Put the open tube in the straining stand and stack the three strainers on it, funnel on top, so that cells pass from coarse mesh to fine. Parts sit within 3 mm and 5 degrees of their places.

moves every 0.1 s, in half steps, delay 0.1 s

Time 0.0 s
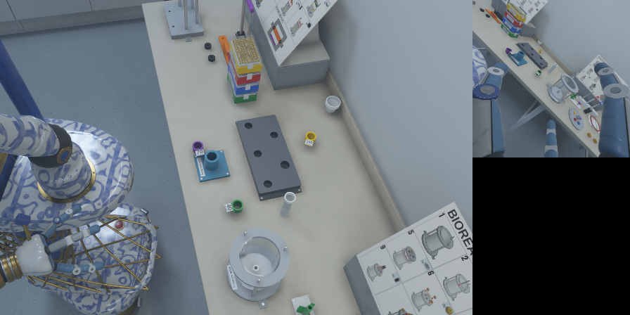C559 R432733335583521551554484418142t500418647i571541647m429541647e379658358

hold
B503504500
B510515500
B518528500
B523536500
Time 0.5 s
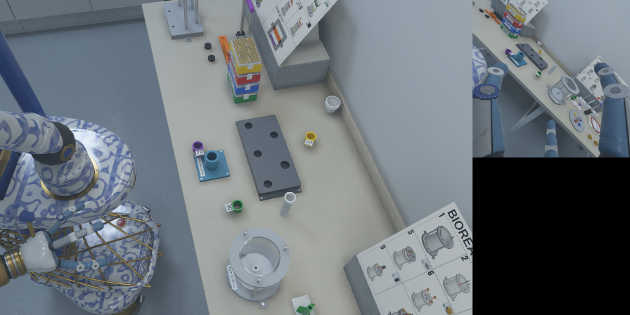C559 R438733343583521551554484418142t500418647i571541647m429541647e384658364

B523535500
B518527501
B509515501
hold
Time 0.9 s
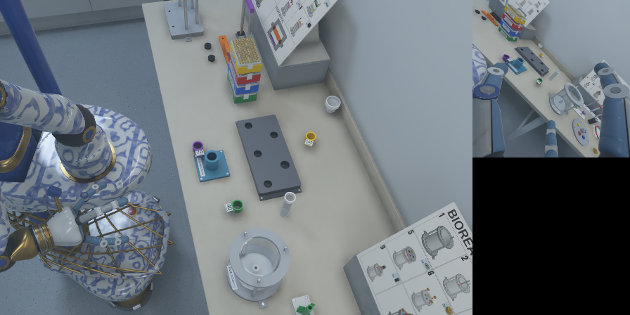C559 R445733353583522551554484418142t500418647i571541647m429541647e392658375

hold
hold
hold
hold
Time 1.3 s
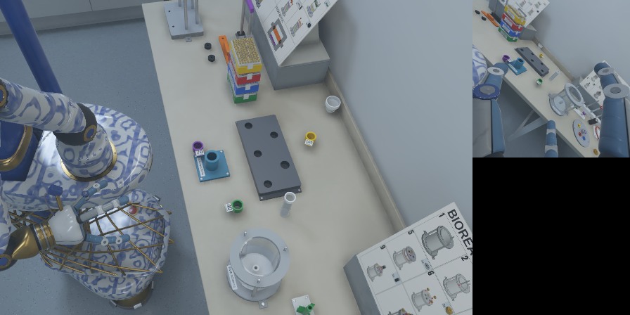C559 R445733353583522551555484418142t500418647i571541647m429541647e392658375

hold
hold
R514502504t500504500i496498500m504498500
R532506509t500510500i492495500m509495500
R560510517498500501500t500512500i490494500m510494500
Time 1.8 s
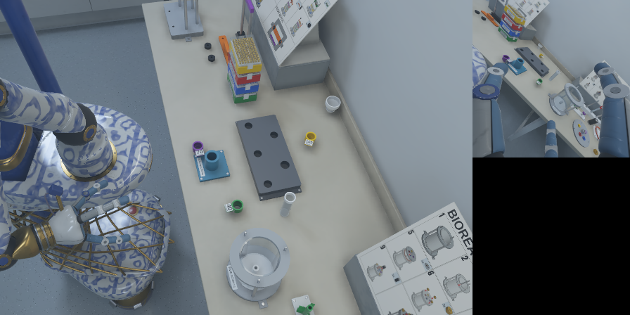C559 R447734353583521551555484418142t500420647i569540647m431540647e393658375

R583516524497502503500t500510500i491495500m509495500
R600520531492504507500t500507500i491495500m509495500
R607522533485506511500t500506500i491495500m509495500
R610522534478508516500t500505500i491495500m509495500
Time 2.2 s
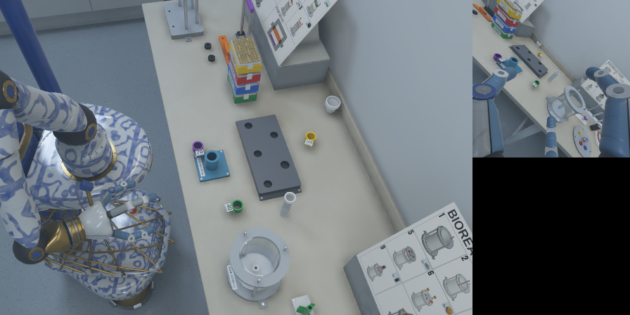C559 R468738359583528548554482418113t500434647i555532647m445532647e401656377

R607522533473510519500t500506500i491495500m509495500
R603522534467512523500t500507500i491495500m509495500
R599522534464514524500t500508500i491494500m509494500
R596520532460516525500t500508500i490494500m510494500
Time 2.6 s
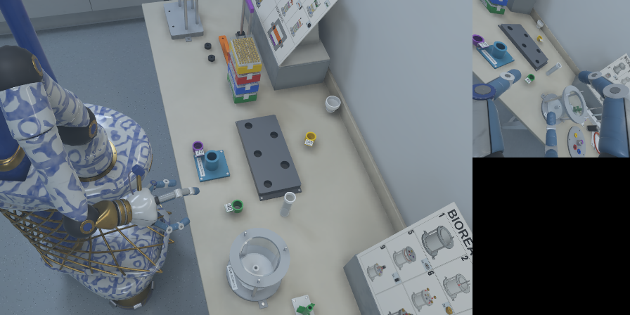C559 R488743365580547537552474419094t500441647i546527647m454527647e412650390

R594520531459516523500t500508500i490494500m510494500
R592520532459514523500t500508500i490494500m510494500
R589520530461512523500t500508500i490495500m509495500
R585516530466510519500t500510500i495497500m505497500
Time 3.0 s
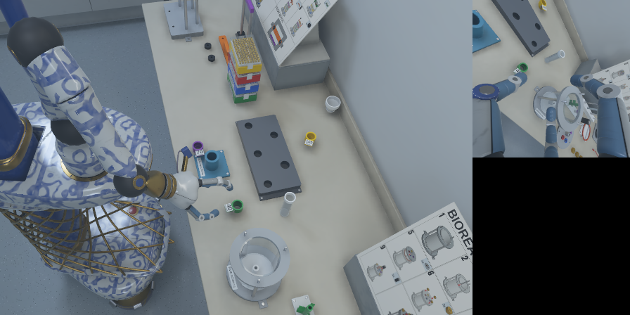C559 R508748371572568513551461424070t500451647i535520647m465520647e418649400

R580514527471508515500t500512500i496498500m504498500
R576512522476506512500t500505499i498499499m502499499
R576512520486500509500t500507498i488494496m512494496
R575514518492496509500t500502500i499500500m501500500
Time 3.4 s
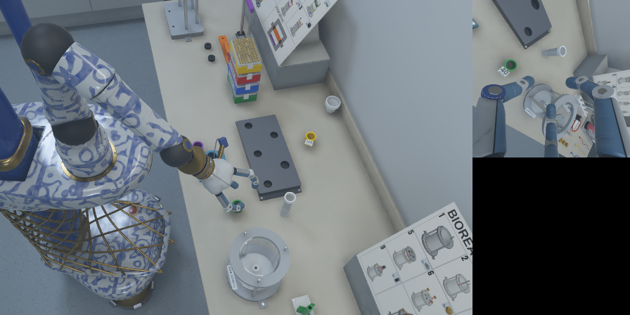C559 R525752376564577497553453429056t500461647i530517647m470517647e427651396

R576520516500494513500t500504499i496498499m504498499e578522500
R582530514509490522500t500511498i490494497m510494497
R585538511517490532500t500502501i503502501m497502501
R578542509515490535500t500499501
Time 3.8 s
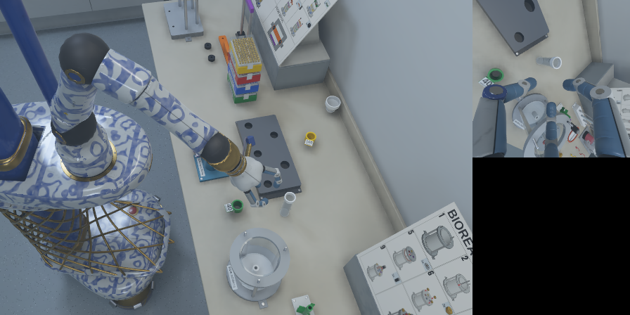C559 R542758380553585504564464432037t500470645i521513644m479513644e448659394

R563538507510494530500
R544528507505498517500
R527518506502498506500
R511510501i501500500m499500500
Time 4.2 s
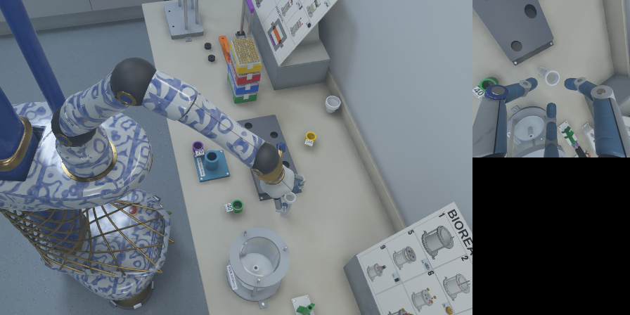C559 R554766382535593512572481433051t500466646i529517647m471517647e462669393

R502504499500500500500
hold
hold
hold
R506510505
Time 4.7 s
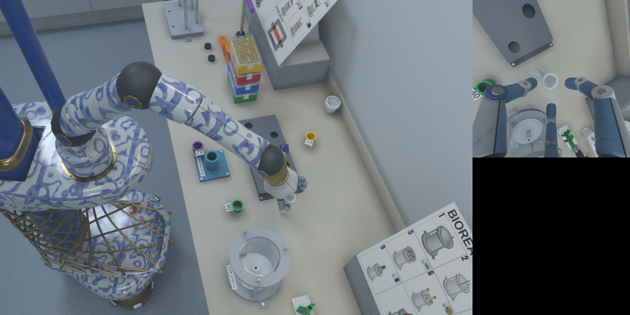C559 R554767382535593512572482433052t500466646i529517647m471517647e463669393

R509522510
R512536511
R511542509t500502500i497498500m503498500
R510538505t500508500i492496500m508496500
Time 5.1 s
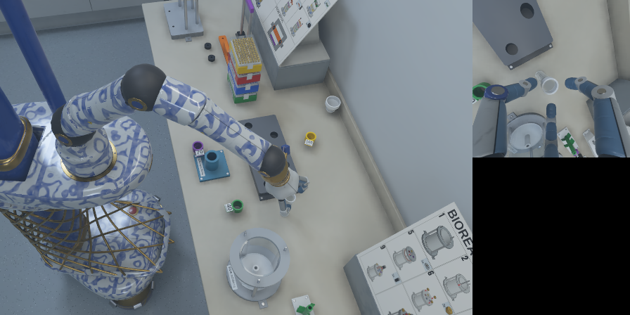C559 R556773384535593512572482433052t500466646i529517647m471517647e467673393

R506530505t500512500i489494500m511494500
Rt500512500i491494500m509494500
R500504500t500503499i495497498m505497498
Rt500501500i498499500m502499500
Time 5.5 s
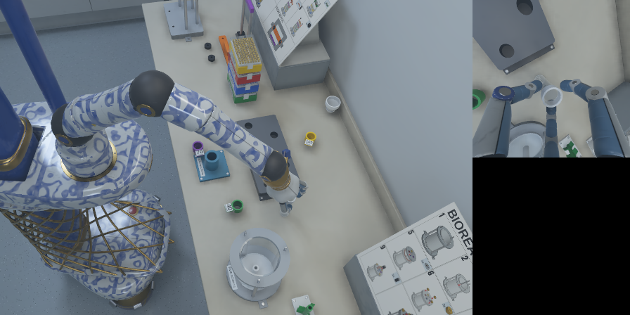C559 R557778385535593512572482433029t500478647i520511647m480511647e468674392

Rt500502499i497498498m504498498
Rt500507498i493496497m508495497
Rt500509497i490494495m511494495
R498498501m510494496
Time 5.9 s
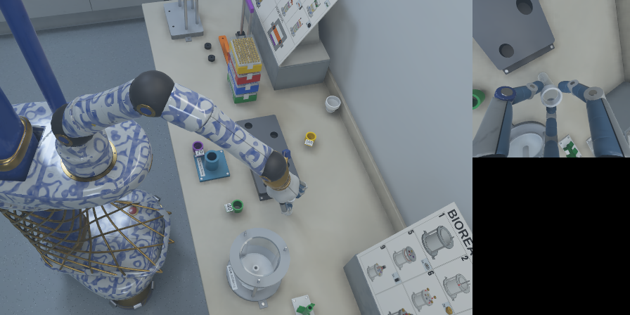C559 R557778384535593512572482433026t500478646i518510646m482511646e468674392

R491492505t500506498i493496498m508495497
R478484511497500497500t500505498i494497498m506496497
R459470523493500492500
R442460535489500487500
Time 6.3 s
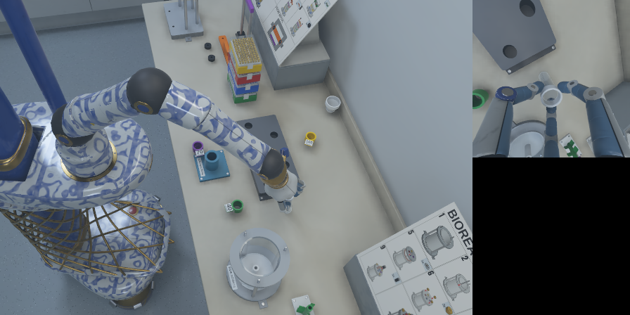C559 R553774387538592510571478433026t500478646i518510646m482511646e463669395

R432454545485498480500m507496497
R428452550482496476500
R428454558480490477500
R426460565484482484500
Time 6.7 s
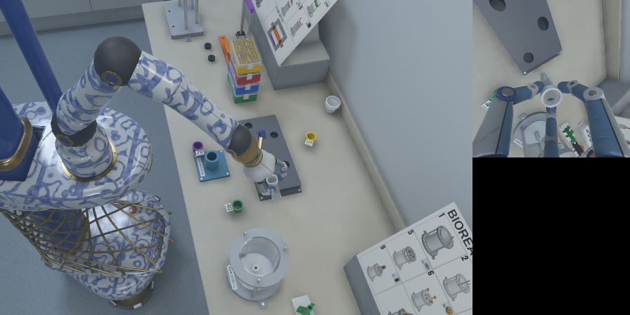C559 R540765396551586501568460438026t500479646i518510646m482511646e445656404

R419472570495478504500t500506498i493495497m508495497
R412480568503478522500t500507497i492495496m509495496
R407484565509482535500i491495496m510494496
R406484559513486540500
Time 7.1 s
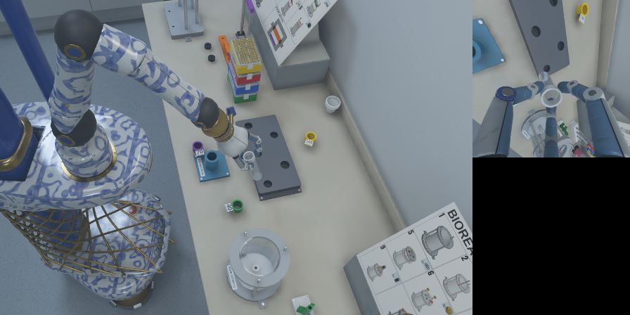C559 R520759412544590508580465451026t500479646i517510646m482511646e429650409

R409484552512490536500
R418484545507492529500
R439490534504496520500
R465496522504498511500
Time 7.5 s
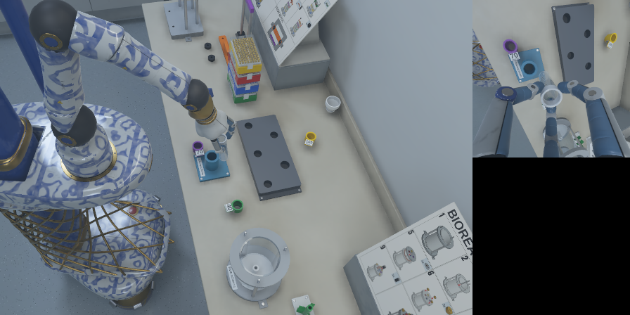C559 R503756422526595514587483454025t500479646i517510646m482510646e419648412

R484502509
Rt500505498i495496498m507496497
hold
hold
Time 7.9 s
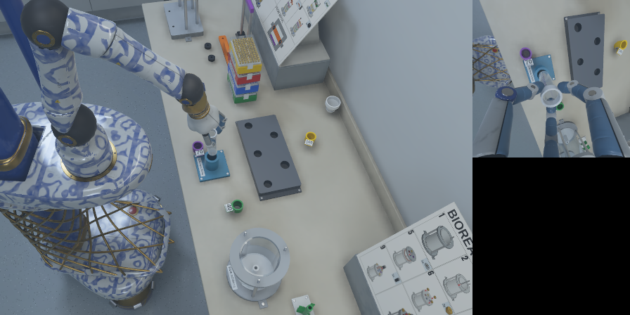C559 R500756424523596516588486455026t500478646i518510646m482510646e419648412

Ri494497498
R500500500
hold
hold
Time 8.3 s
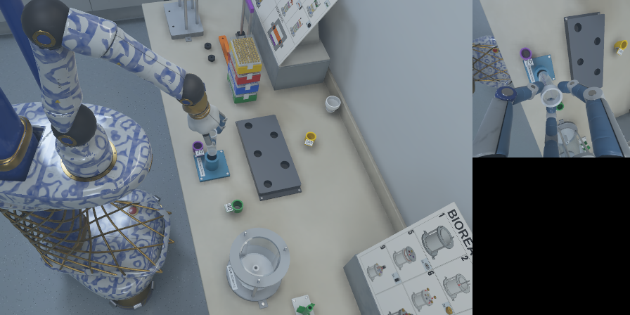C559 R500756424523596516588486455026t500479646i518510646m482511646e419648412

R503510503495500504500
R506520505492500507500
R505524503
R501524502
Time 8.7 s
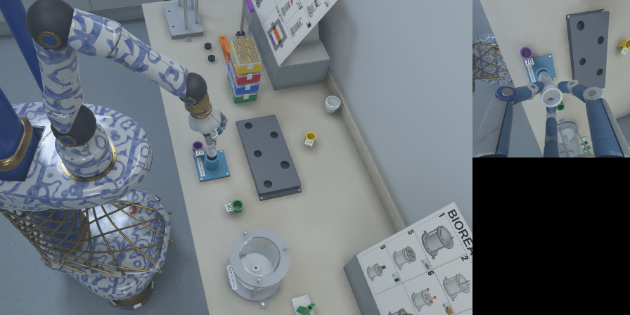C559 R501759424520597512588488455026t500479646i518510646m482511646e423649412

R498530501498500501500
R500538500
R500548500
R500554500t500504499i495497498m505497498
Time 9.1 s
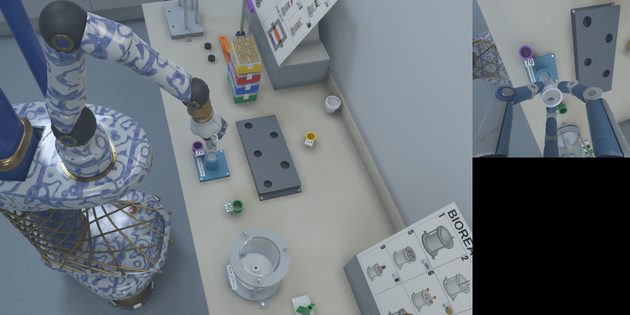C559 R501767424519597511589488455026t500479646i518510646m482511646e430650411

R500544500t500501499i498499499m502499499
R500528500t500499500i501500500m499500500
R500512500t500499500i501501500m499501500
R500504500t500498500i502501500m498501500
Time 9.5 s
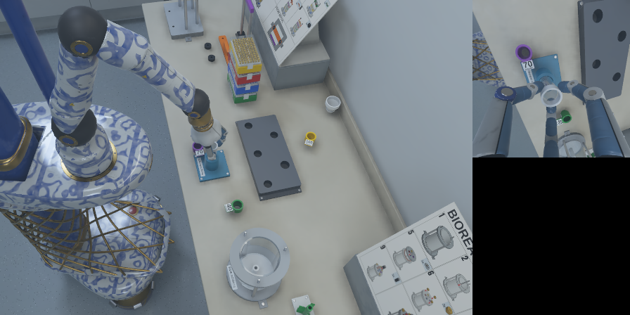C559 R501775424519597511589488455028t500477646i519511646m481511647e436652411

R500502500t500498500i502501500m498501500
Rt500494500i505503500m494503500
Rt500490500i509505500m491505500
Rt500492500
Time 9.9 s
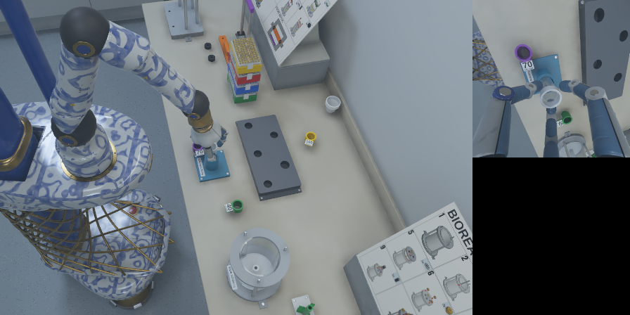C559 R501776424519597511588488455036t500473646i522513646m478513647e436652411

Rt500495500
hold
R499498498
R499488496
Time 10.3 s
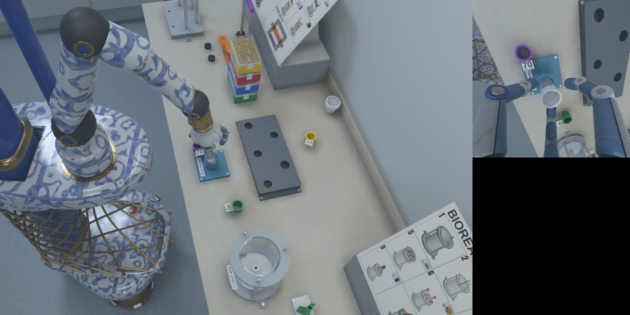C559 R501776424519597511588488455051t500466646i529516646m471517647e436652411

R496478489
R497464470501502496500
R503458449499508490500t500497500i503502500m497502500
R514470433499518477500t500494500i506503500m494503500
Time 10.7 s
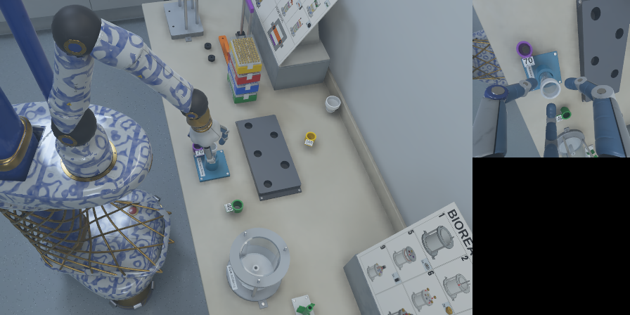C559 R500770420522597511587485454051t500466646i529517646m471517647e428650410

R526490423498530467500
R536510423500536466500t500496500
R541528430502538472500
R541540437504536480500
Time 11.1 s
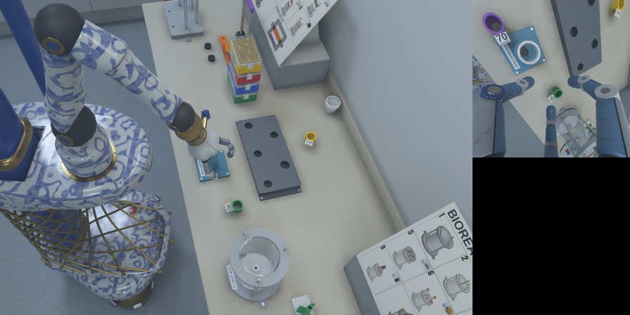C559 R507769404544590504570468436063t500460646i534519647m465520647e429650406

R535544445508534485500
R535542453510532486500
R535546459514530485500e541548386
R535548464518528484500e536560383
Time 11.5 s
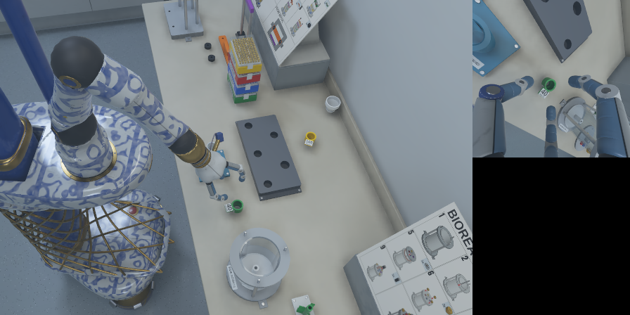C559 R515778392553585497549467419064t500460646i535520647m465520647e438657384

R527538473515520487500e525554406
R516528484508510493500e515540441
R509516495
R504506499
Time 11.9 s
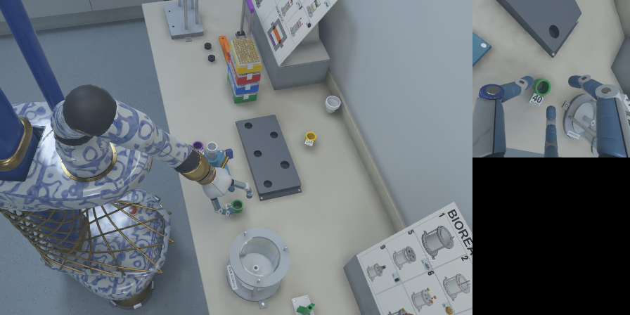C559 R519786386558581497536471411064t500460646i535520647m465520647e442666371

hold
R500500500
hold
hold
hold
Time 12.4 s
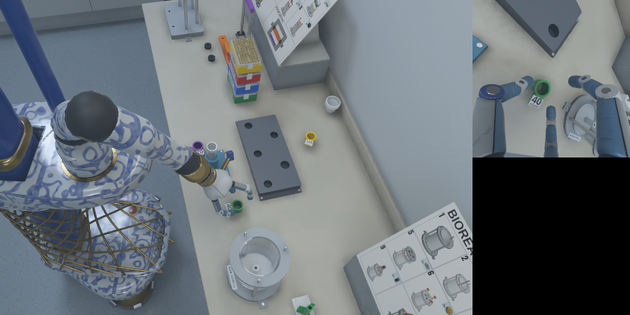C559 R520786386558581497536471411064t500460646i535520647m465520647e442666370

R503508501
R507518502
R511528501
R513532500t500502500i497499500m503499500
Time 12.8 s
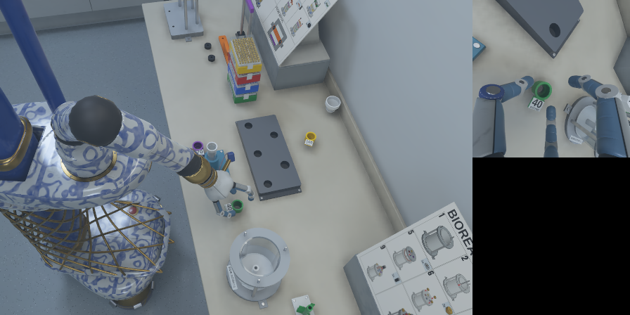C559 R521791386558581497536471411064t500460646i535520647m465520647e445669368

R511528501t500508500i493496500m508496500
R508522499t500512500i489494500m511494500
R503512501t500512500i490495500m510494500
Rt500503500i496498499m504497499
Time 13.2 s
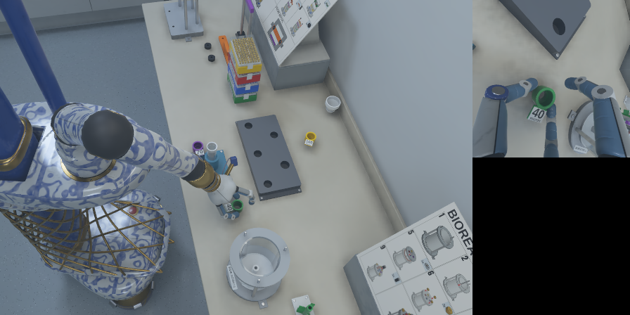C559 R523795386558581497536471411043t500471646i526515647m474515647e449674365

Rt500501500i499499500m502499500
Rt500502499i498499499m503498499
Rt500506498i494496498m507496497
Rt500509498i490494497m511494496
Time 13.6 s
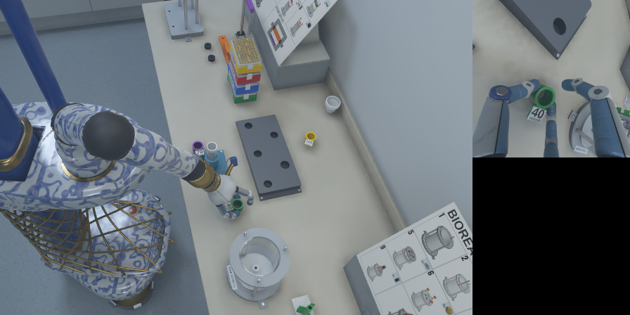C559 R523795387558581497536471411038t500472646i523513646m477514646e449674365

R500498500t500508498
R498488501m508492497
R496474501499502498500t500507498
R494452506499516498500t500506498i500501500m504491498
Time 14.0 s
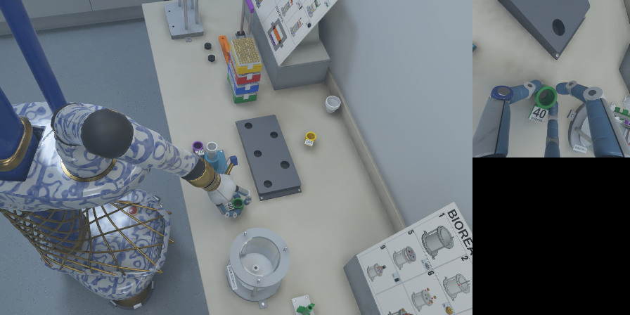C559 R522792387559581497535471411030t500473646i515508643m480515646e448672367

R490432516499530498500t500505498i502501500m502491498
R488420527508542498500t500504499i503502501m501493499
R482418535517550495500t500503499i504502502m501494499e449434596
R471422547522552495500i502501501m503494498e440440603
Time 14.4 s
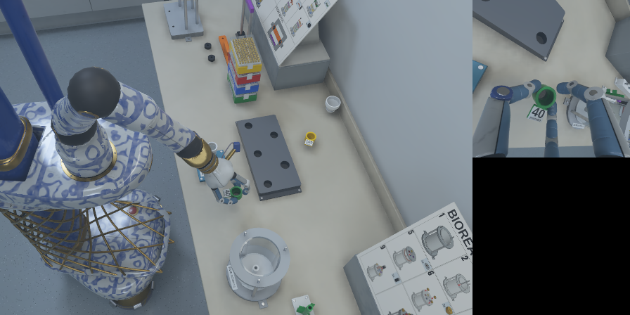C559 R519774392558580484503478403034t500473647i518510645m477514647e440658385

R462430560518550498500t500505498m504494498e436450610
R459440570507546502500e444466600
R455452575498540507500i499500500m505494498
R449466577489534512500t500506498i498499499m506493497
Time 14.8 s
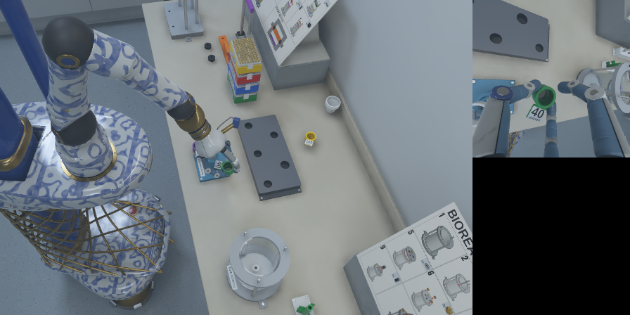C559 R509762407549582470473481406034t500473646i518510645m477514647e428650406

R445474576483528512500t500507498i497499499m507493497
R444482574486520509500
R448488567492512507500t500506498
R463494548495504504500i501500500m506493497
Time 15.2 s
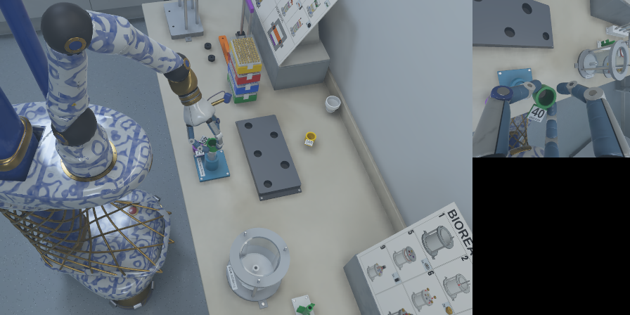C559 R498758420540581457463472412032t500473646i515510644m478514646e428649411

R478500530t500505499m505493498
R490504516t500504499i502501501m504494498
Ri502501501
Ri502501501m503494498
